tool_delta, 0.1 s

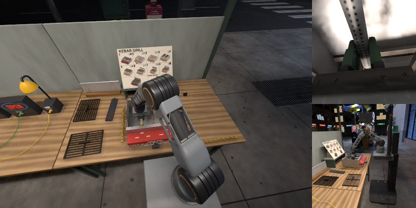R -107 708 464, 0 100 0, 99 0 14, 21. Base. Head -8 50. Camera 802, 0 77 64, 100 0 0

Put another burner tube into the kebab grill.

R499499503500500500479 B500500500
